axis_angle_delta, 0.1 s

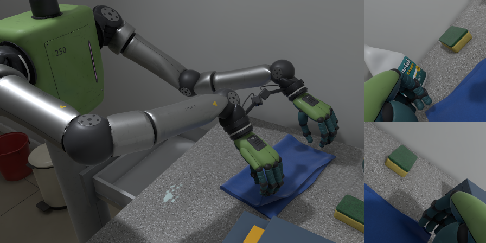R 673 -34 972, 9 -4 -100, 92 -38 10, 26, tips 15 26 124, 21 67 125, 4 67 126, -12 68 122, -27 70 109. L 767 198 971, 25 -4 -97, -85 48 -24, 27, tips 15 -26 124, 21 -68 125, 4 -68 125, -12 -68 122, -27 -70 109. Camera 772 -654 1536, -39 76 -53, 90 43 -5

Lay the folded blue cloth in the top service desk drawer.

right position: -2.5 0.9 1.7; rotation: 0.50 0.61 -0.62 0.9; gripper: 2.6; thumb: 0.0 0.0 0.0; index: 0.0 0.0 0.0; middle: 0.0 0.0 -0.1; ring: 0.0 0.0 0.0; little: 0.0 0.0 0.0
left position: -2.2 1.3 1.7; rotation: 0.30 0.16 0.94 2.7; gripper: 2.7; thumb: 0.0 0.0 0.0; index: 0.0 0.0 -0.1; middle: 0.0 0.0 0.0; ring: 0.0 0.0 0.0; little: 0.0 0.0 0.0
